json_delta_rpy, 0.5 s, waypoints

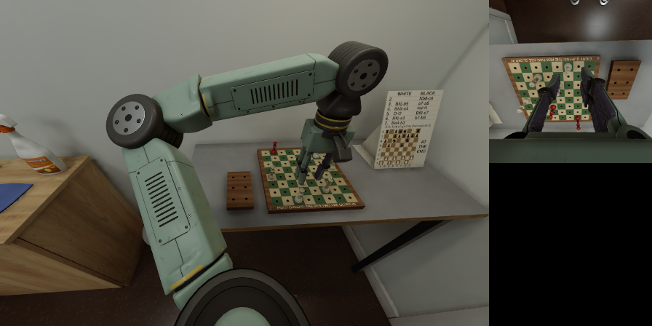R 528 -184 173, 1 0 -100, 0 100 0, 36. Base. Camera 239 -2 488, 73 -2 -68, -3 -100 0

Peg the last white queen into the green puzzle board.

{"arm": {"position": {"x": -32.7, "y": 14.6, "z": 17.9}, "rotation": {"roll": 0.2, "pitch": 0.2, "yaw": 0.0}}}
